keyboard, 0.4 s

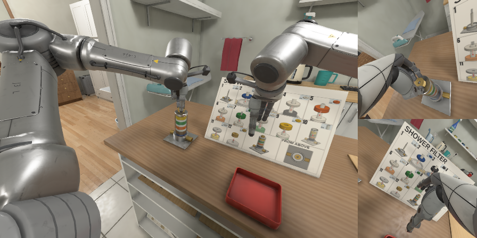R 252 237 408, 0 100 0, 58 0 81, 104, tips 9 -10 133, 25 112 135, 7 113 135, -11 113 131. L 9 234 545, 1 100 0, 8 0 -100, 23, tips 15 -30 134, 27 -69 135, 7 -69 135, -11 -47 60. Head 35 28. Camera 1281, 0 47 88, 100 0 0

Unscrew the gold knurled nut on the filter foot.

L> r2 q39 x14
